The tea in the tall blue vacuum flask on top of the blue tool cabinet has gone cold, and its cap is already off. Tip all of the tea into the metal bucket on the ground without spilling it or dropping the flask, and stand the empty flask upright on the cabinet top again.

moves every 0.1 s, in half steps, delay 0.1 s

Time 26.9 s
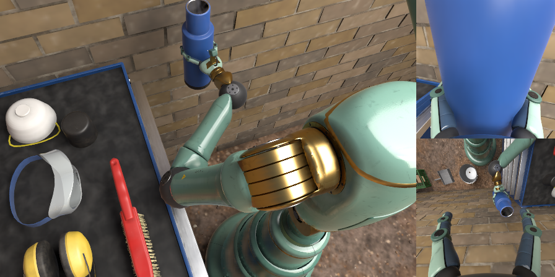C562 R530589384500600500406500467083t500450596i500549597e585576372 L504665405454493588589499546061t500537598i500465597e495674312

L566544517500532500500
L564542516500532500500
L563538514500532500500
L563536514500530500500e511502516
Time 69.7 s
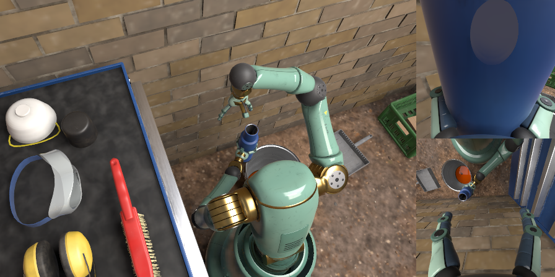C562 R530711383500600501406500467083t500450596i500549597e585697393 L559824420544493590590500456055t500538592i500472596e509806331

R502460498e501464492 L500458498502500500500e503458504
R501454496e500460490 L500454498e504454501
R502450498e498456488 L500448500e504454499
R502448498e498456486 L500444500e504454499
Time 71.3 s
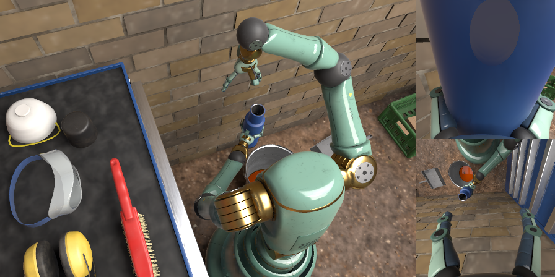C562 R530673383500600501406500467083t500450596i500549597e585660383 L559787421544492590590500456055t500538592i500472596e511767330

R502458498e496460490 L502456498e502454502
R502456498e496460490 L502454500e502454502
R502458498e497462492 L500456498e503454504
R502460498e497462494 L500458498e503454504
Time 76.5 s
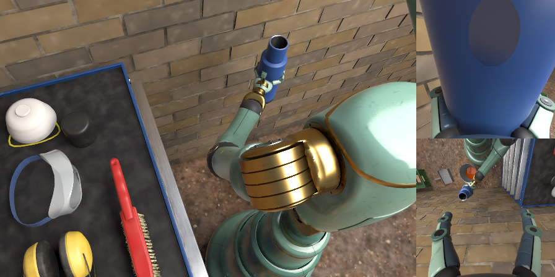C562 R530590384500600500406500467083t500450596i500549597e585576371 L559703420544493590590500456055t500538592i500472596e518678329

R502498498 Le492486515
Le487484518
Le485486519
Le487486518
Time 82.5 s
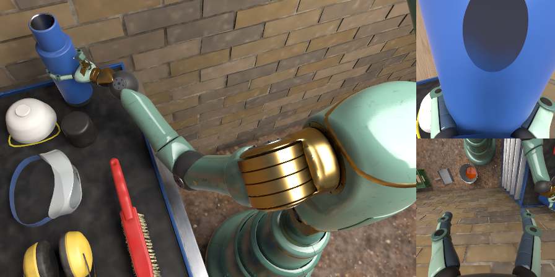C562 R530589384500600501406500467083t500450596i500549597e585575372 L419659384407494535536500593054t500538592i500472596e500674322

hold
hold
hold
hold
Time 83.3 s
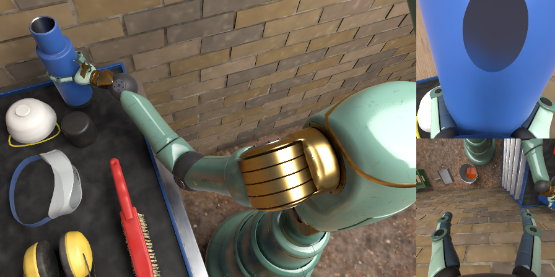C562 R530589384500600501406500467083t500450596i500549597e585575372 L419659384407494535536500593054t500538592i500472596e500674321

L504494497
hold
L504496497
L502502500
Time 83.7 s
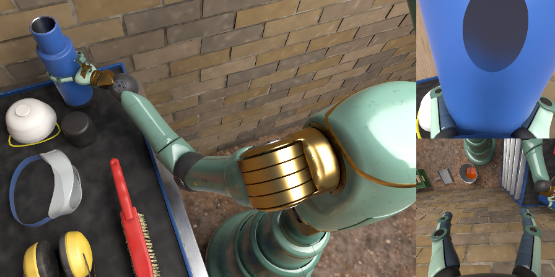C562 R530589384500600501406500467083t500450596i500549597e585575372 L420659384407494535536500593054t500538592i500472596e500674321

L502508500500500498500
L502508498
L504506497
L504506497
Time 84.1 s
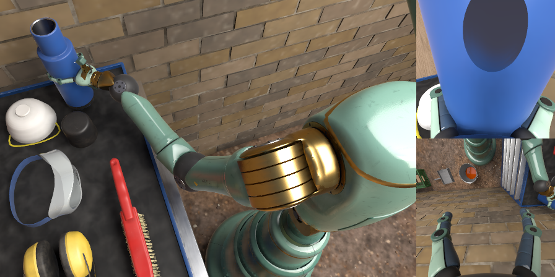C562 R530589384500600501406500467083t500450596i500549597e585575372 L419661384407495535536500593054t500538592i500472596e501674321

L502506498500500498500
L502504500
hold
L504498499
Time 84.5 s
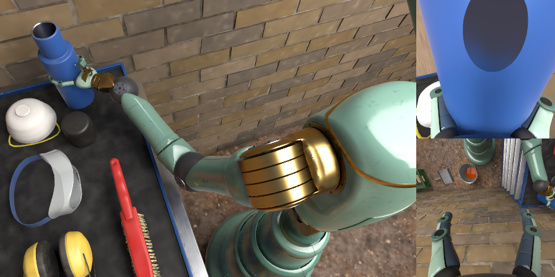C562 R530589384500600501406500467083t500450596i500549597e585575372 L419663384407496535535500594054t500538592i500472596e501674321

hold
hold
L504498497t500475499i500531490
Lt500501500i500500501
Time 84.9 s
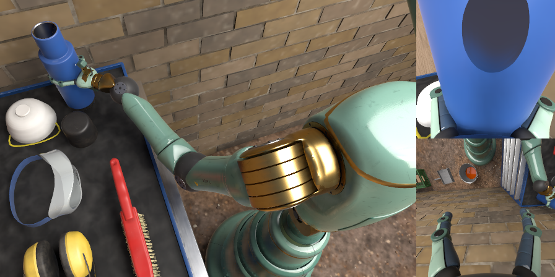C562 R530589384500600501406500467083t500450596i500549597e585575372 L419663384407496535535500593055t500538592i500472596e501674321

Lt500502500i500498501
Lt500503499i500499500
hold
hold
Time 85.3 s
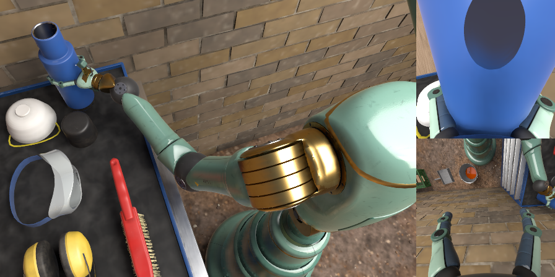C562 R530589384500600501406500467083t500450596i500549597e585575372 L419663384407496535536500593062t500541592i500468596e501674321

Lt500508502i500488500
Lt500508504i500486500
Lt500506504i500486500
Lt500501503i500492499
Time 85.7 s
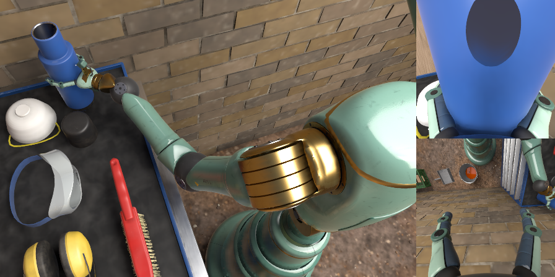C562 R530589384500600500406500467083t500450596i500549597e585575372 L419663384407496535536500593082t500549594i500457596e501674321

Lt500507498i500487496
Lt500505498i500489496
Lt500503499i500492498
Lt500499501i500502502
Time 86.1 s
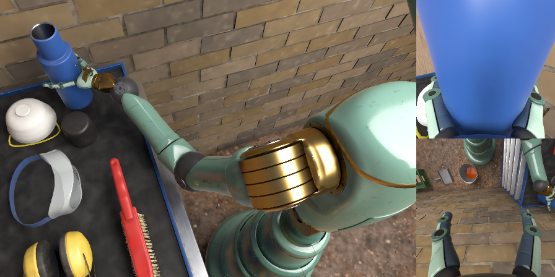C562 R530589384500600501406500467083t500450596i500549597e585575372 L419663384407496535535500593083t500555593i500443593e501674321

Lt500508494i500497497
Lt500508493i500497496
Lt500508493i500495495
Lt500502498i500497497
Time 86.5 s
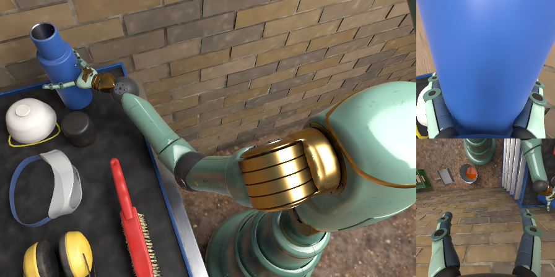C562 R530589384500600501406500467083t500450596i500549597e585575372 L419663384407496535535500593083t500562588i500441591e501674321

Lt500509494i500489492
Lt500510493i500488491
Lt500508493
hold
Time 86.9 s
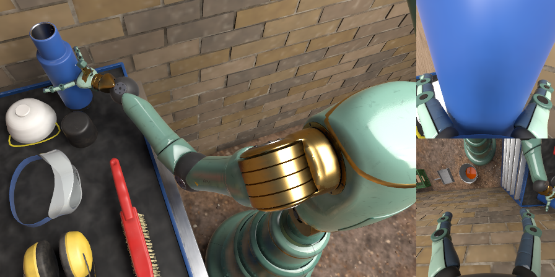C562 R530589384500600501406500467083t500450596i500549597e585575372 L419663384407496535535500593083t500570583i500429582e501674321

hold
hold
hold
hold
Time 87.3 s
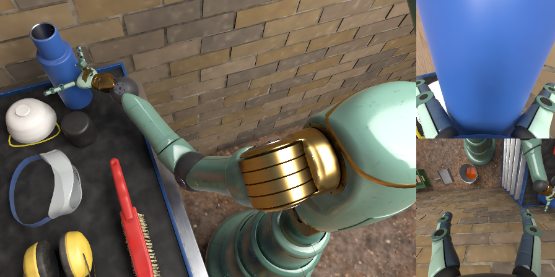C562 R530589384500600501406500467083t500450596i500549597e585575372 L419663384407496535535500593083t500573579i500427580e501674321

L508496497
L515496493
L527496489
L536494486
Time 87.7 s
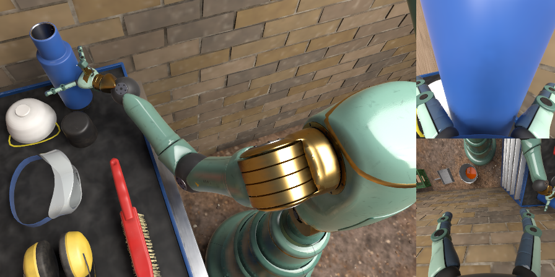C562 R530589384500600501406500467083t500450596i500549597e585575372 L421663384407496536536500593083t500573579i500427580e502676320

L546492482
L552490481
L557490478
L563488475
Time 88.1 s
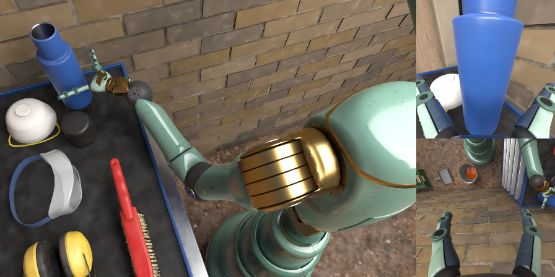C562 R530589384500600501406500467083t500450596i500549597e585575372 L431662380407496535536500593083t500573579i500427580e509680315

L565484475
L565484475
L561482475
L555480478
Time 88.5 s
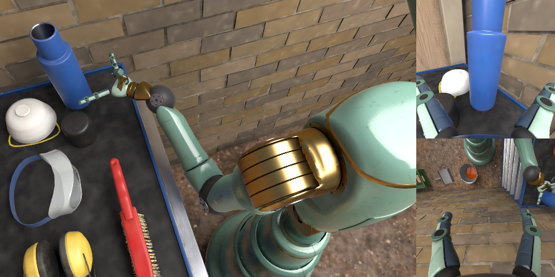C562 R530589384500600501406500467083t500450596i500549597e585575372 L444659375407496536536500593083t500573579i500427580e517684309

L546482482
L538484485
L529488489
L517492493
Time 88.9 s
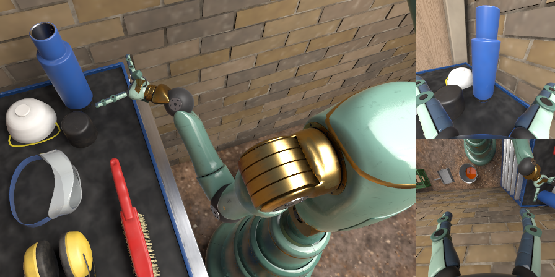C562 R530589384500600501406500467083t500450596i500549597e585575372 L453656371407496536536500593083t500573579i500427580e522685306

L509496494
hold
hold
hold
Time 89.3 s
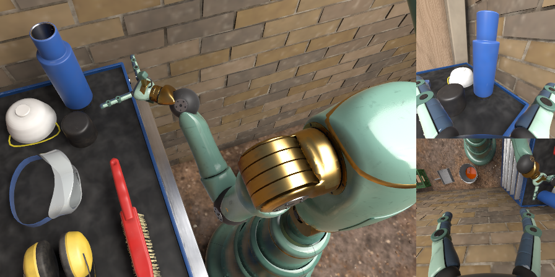C562 R530589384500600501406500467083t500450596i500549597e585575372 L454656371407496535535500593083t500573579i500427580e522685306

hold
L502498500
hold
hold
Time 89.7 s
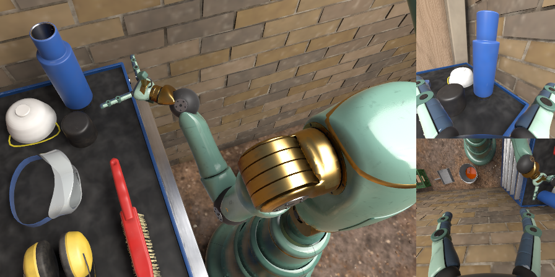C562 R530589384500600501406500467083t500450596i500549597e585575372 L454656371407496535535500593083t500573579i500427580e522685306

hold
hold
hold
hold
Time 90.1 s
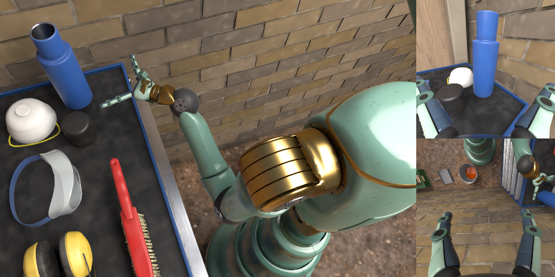C562 R530589384500600501406500467083t500450596i500549597e585575372 L454656371407496535536500593083t500573579i500427580e522685306

hold
hold
hold
hold
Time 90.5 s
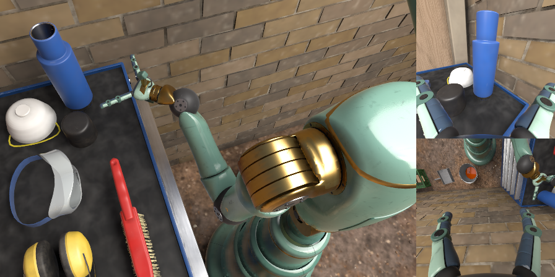C562 R530589384500600501406500467083t500450596i500549597e585575372 L454656371407496535536500593083t500573579i500427580e522685306

hold
hold
hold
hold
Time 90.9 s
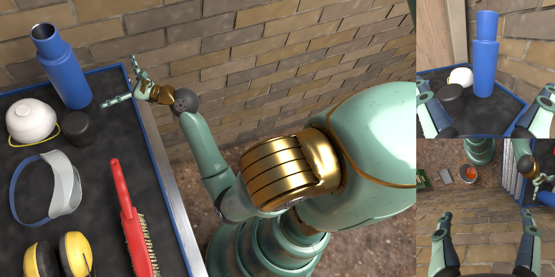C562 R530589384500600501406500467083t500450596i500549597e585575372 L454656371407496535536500593083t500573579i500427580e522685306

hold
hold
hold
hold
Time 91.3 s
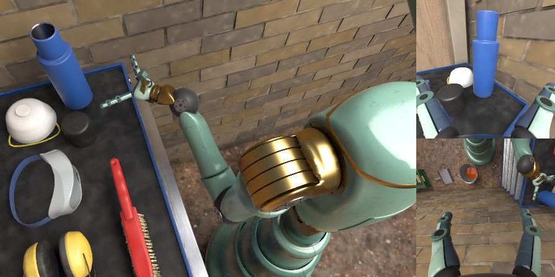C562 R530589384500600501406500467083t500450596i500549597e585575372 L454656371407496535536500593083t500573579i500427580e522685306

done
